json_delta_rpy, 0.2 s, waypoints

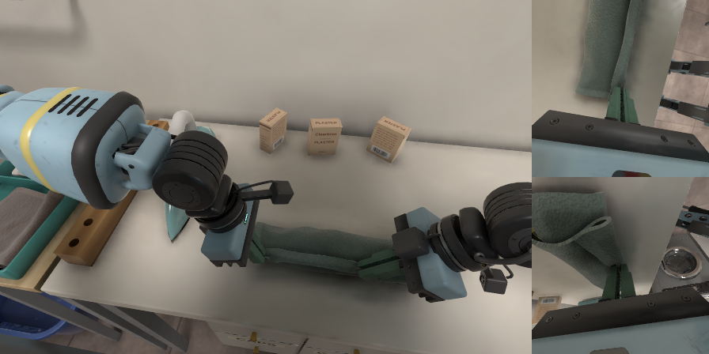R 388 -128 867, 0 56 -83, -100 0 0, 5. L 387 55 866, 0 -34 -94, -100 0 0, 3. Base. Head 9 49. Camera 201 12 1280, 65 10 -75, 15 -99 0

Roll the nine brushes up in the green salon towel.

{"right": {"position": {"x": -2.0, "y": -0.3, "z": -2.0}, "rotation": {"roll": 0.4, "pitch": -0.2, "yaw": 0.1}, "grip": 0.06}, "left": {"position": {"x": -2.0, "y": -0.3, "z": -2.0}, "rotation": {"roll": -0.3, "pitch": -1.3, "yaw": 0.0}, "grip": 0.01}, "base": {"forward": 0.0, "left": 0.4, "turn_left": 0.0}, "head": {"pan": 0.2, "tilt": 0.0}}
